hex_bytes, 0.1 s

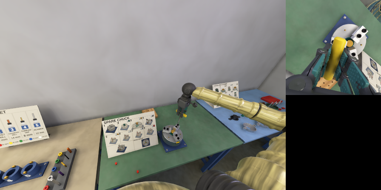R 308 563 554, 0 100 -1, -79 -1 -61, 20. Base. Camera 834, 0 57 82, 100 0 0

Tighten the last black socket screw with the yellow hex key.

8097FC819800800800FFF800800800
